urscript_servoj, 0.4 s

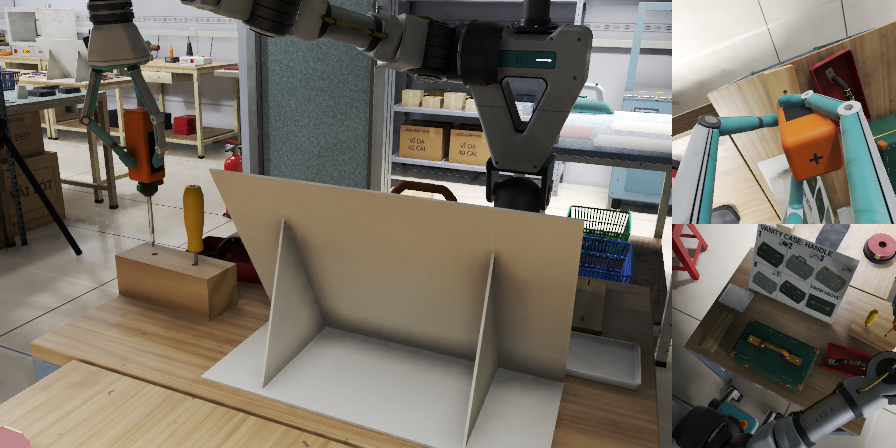R joints 116 36 -115 26 -71 103 35, 701 -438 1004, -9 4 -100, -68 73 9, 30, tips 0 -10 195, 24 -16 193, -3 26 195. Torso joints 261. Camera 1371 243 1222, -84 -43 -32, -46 89 1
servoj([2.0171, 0.6323, -2.0012, 0.4605, -1.2333, 1.7919, 0.6174])
rq_move(212)
set_thumb([0.000, -0.010, 0.195])
set_index([0.024, -0.016, 0.193])
set_middle([-0.003, 0.026, 0.195])
set_torso([0.261])

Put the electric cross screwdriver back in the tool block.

servoj([2.0134, 0.6429, -1.9986, 0.4845, -1.2348, 1.7811, 0.6307])
rq_move(233)
set_thumb([0.000, 0.006, 0.188])
set_index([-0.009, -0.005, 0.186])
set_middle([0.012, -0.008, 0.183])
